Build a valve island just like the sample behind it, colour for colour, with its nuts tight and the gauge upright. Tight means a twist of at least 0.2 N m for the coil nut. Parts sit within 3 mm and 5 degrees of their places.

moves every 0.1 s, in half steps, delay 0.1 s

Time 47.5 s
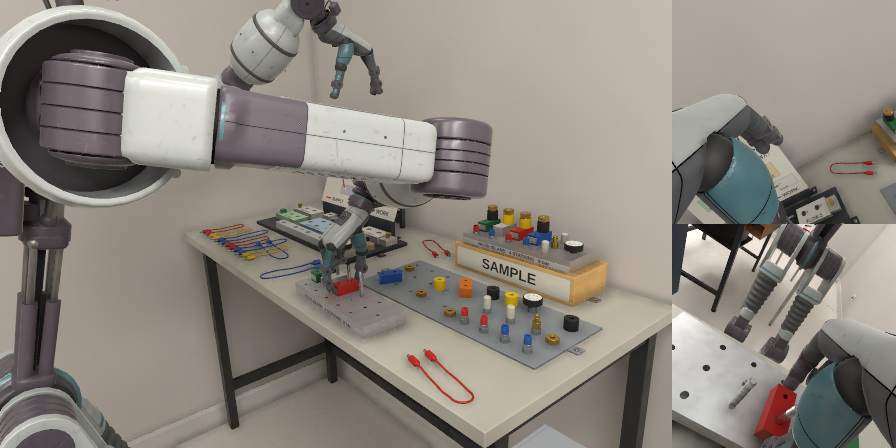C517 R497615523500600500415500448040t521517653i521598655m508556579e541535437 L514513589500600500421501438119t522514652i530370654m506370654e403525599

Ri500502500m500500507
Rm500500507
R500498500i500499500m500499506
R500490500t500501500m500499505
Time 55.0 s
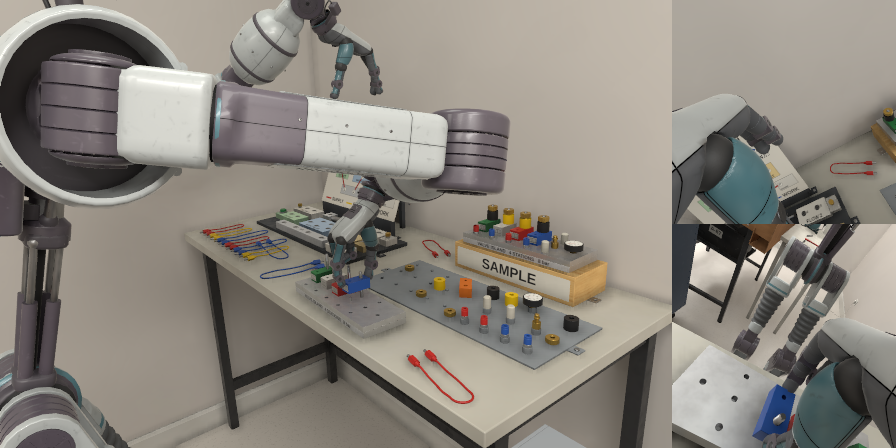C517 R503611513501600496415499448033t521521653i522593655m509556578e544532428 L514513589501600500421501438119t522514652i530370654m506370654e403525599

R500520500
R500514498
R500512498
R500510500
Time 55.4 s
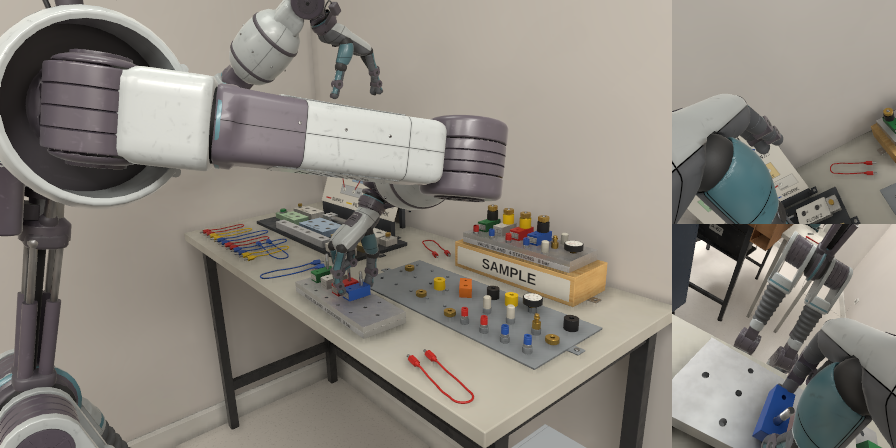C517 R503614513500600496415499448033t521521653i522593655m509556578e544533428 L514513589501600500421501438119t522514652i530370654m506370654e403525599

R500508500
R500506500
hold
hold
Rt501517498i502483497
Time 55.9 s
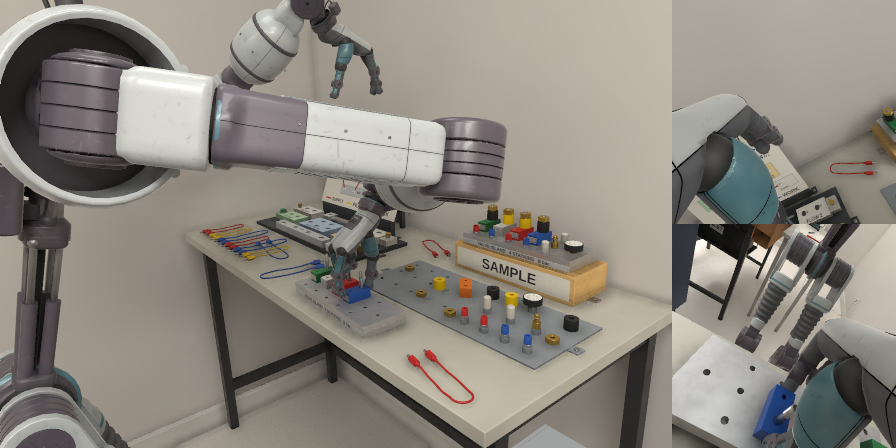C517 R503615513501600497415499448034t521521653i521593655m509556578e543534429 L514513589500600500421501438119t522514652i530370654m506370654e403525599

Rt500506499i500494499
Rt500499500i500501500
hold
Rt500499500
Ri500501500
R500500500t500497500i500503500
Rt500494500i500507500m500499504
Rm500498509
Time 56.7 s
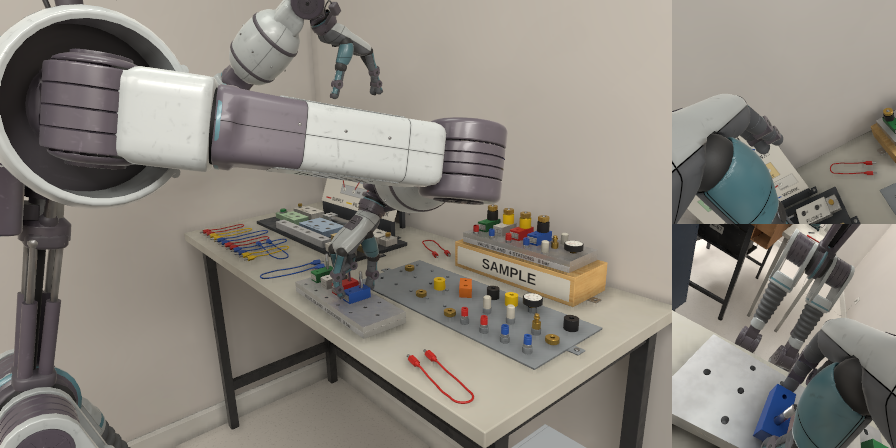C517 R503616513501600497415499448038t521518653i521596655m509556578e543534429 L514513589500600500421501438119t522514652i530370654m506370654e403525599

Rt500498500i500503500m500498509
Rm500499509
Rt500501500m500500506
R500496500
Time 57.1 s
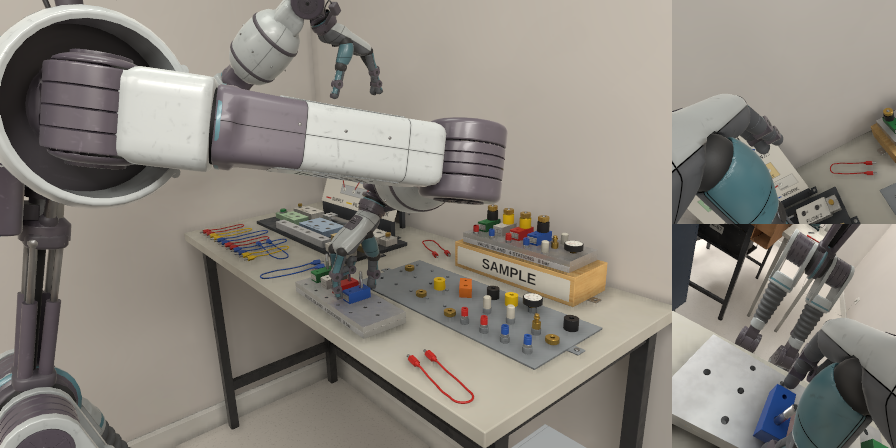C517 R503616513501600497415499448043t521514653i521602655m509554590e543534429 L514513589501600500421501438119t522514652i530370654m506370654e403525599

R500486500504498500500m500501502e506486494
R500470498508498501500
R500444498
R500424500
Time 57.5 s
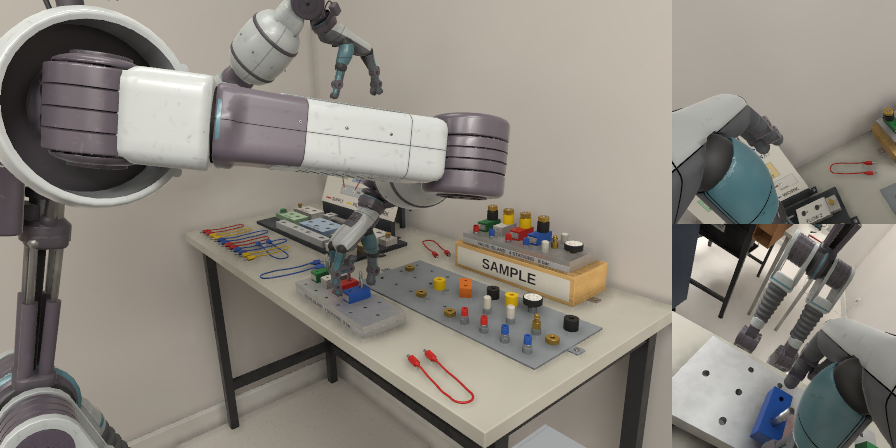C517 R503612513500600499415500447043t521514653i521602655m509554593e544532427 L514513589500600500421501438119t522514652i530370654m506370654e403525599

R500432502
R500456502
R500482500
hold
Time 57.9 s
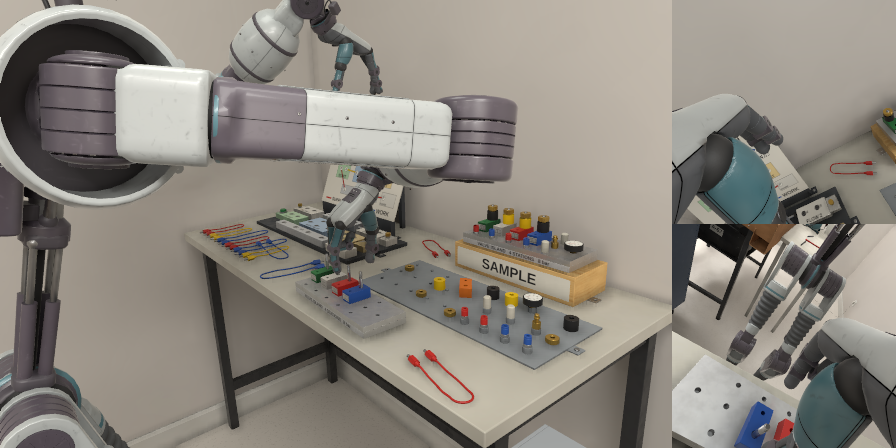C517 R503599513500600500415500447043t521514653i521602655m509555593e546526425 L514513589500600500421501438119t522514652i530370654m506370654e403525599

hold
hold
hold
hold
hold
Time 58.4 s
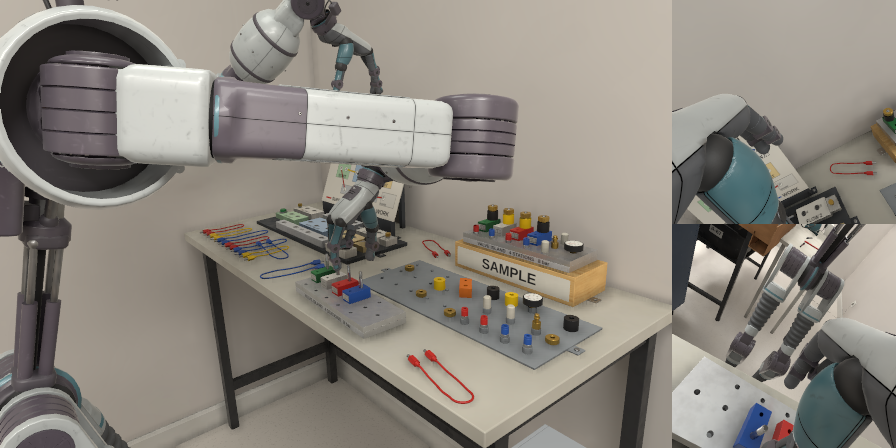C517 R503599513500600500415500447043t521514653i521602655m509555593e546526425 L514513589501600500421501438119t522514652i530370654m506370654e403525599

hold
Rt500497501i501504501m500500505
Rt500489502i505513502m499506527
Rt500479500i508520500m498534552
Rt500477498i507522498m498562552
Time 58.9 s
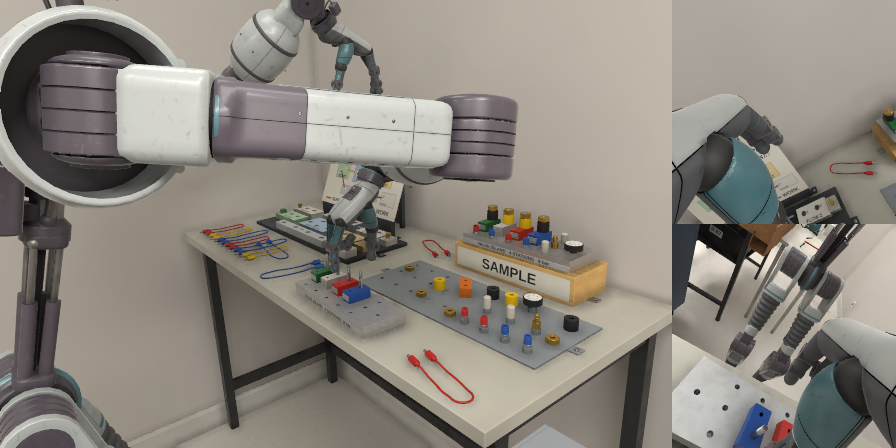C517 R503599513500600500415500447057t521507655i524611656m509556611e546526425 L514513589500600500421501438119t522514652i530370654m506370654e403525599

Rt500483497i508514497m500558532
Ri505508498m503539508
Rm503521500
Ri501501500m502512500
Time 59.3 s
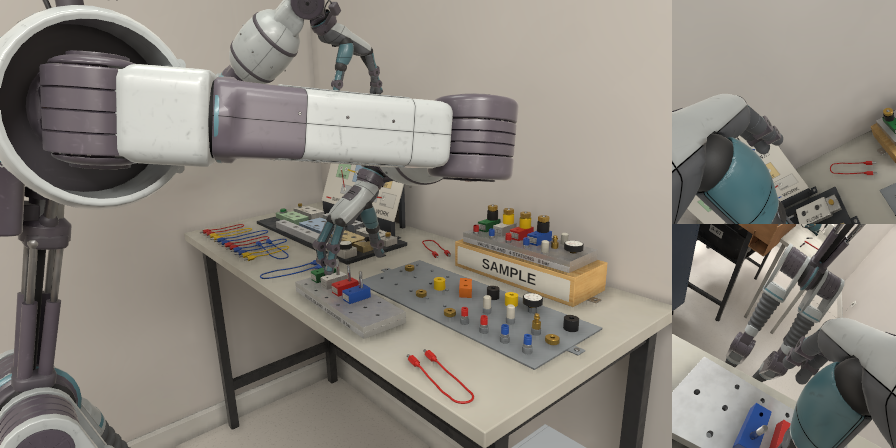C517 R503599513500600500415500447118t521487652i533629653m508621654e546526425 L514513589501600500421501438119t522514652i530370654m506370654e403525599

hold
hold
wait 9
R512500499500498500500t500507502i500496501m500499500
R528500500500496500500t500510502i500492501m500495500
